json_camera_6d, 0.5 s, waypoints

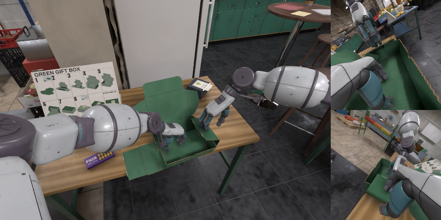R 226 71 814, 2 73 68, -94 24 -23, 44, tips 21 25 153, 30 90 154, 6 91 155. L 43 174 843, 2 73 68, -82 40 -41, 55, tips 21 -19 153, 29 -94 154, 6 -95 154. Base. Camera 1505, -1 -73 -68
{"right": {"position": [0.226, 0.071, 0.814], "rotation": [0.327, 0.642, -0.693, -0.945, 0.235, -0.228], "gripper": 0.044, "thumb": [0.021, 0.025, 0.153], "index": [0.030, 0.090, 0.154], "middle": [0.006, 0.091, 0.155]}, "left": {"position": [0.043, 0.174, 0.843], "rotation": [0.572, 0.552, -0.607, -0.820, 0.400, -0.410], "gripper": 0.055, "thumb": [0.021, -0.019, 0.153], "index": [0.029, -0.094, 0.154], "middle": [0.006, -0.095, 0.154]}, "base": [0.000, 0.000, 0.000]}

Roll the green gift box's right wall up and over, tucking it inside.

{"right": {"position": [0.224, 0.073, 0.822], "rotation": [0.327, 0.639, -0.696, -0.945, 0.235, -0.228], "gripper": 0.045, "thumb": [0.021, 0.026, 0.153], "index": [0.030, 0.092, 0.154], "middle": [0.006, 0.091, 0.155]}, "left": {"position": [0.043, 0.190, 0.855], "rotation": [0.569, 0.552, -0.609, -0.821, 0.412, -0.395], "gripper": 0.041, "thumb": [0.021, -0.024, 0.153], "index": [0.029, -0.094, 0.154], "middle": [0.006, -0.095, 0.154]}, "base": [0.000, 0.000, 0.001]}
